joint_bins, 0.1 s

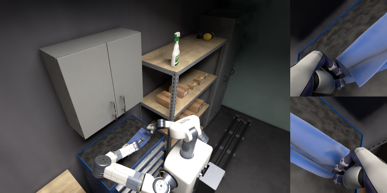R joints 30 47 -35 124 32 -87 47, 508 -223 53, 0 0 -100, 100 0 0, 0, tips 13 40 125, 22 53 126, 4 54 126, -12 47 122, -28 49 109. L joints 100 25 -118 115 48 -69 104, 517 52 53, 0 0 -100, -100 0 0, 1, tips 14 -38 125, 20 -54 126, 4 -53 126, -12 -47 122, -27 -49 109. Torso joints 800. Base. Camera -165 576 1252, 55 -60 -59, -75 -66 -2

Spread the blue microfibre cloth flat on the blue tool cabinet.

128 128 128 128 128 128 128 0 128 128 128 128 128 128 128 128 128 128 128 128 128 128 128 128 128 128 128 128 128 128 0 128 128 128 128 128 128 128 128 128 128 128 128 128 128 128 128 128 128 128
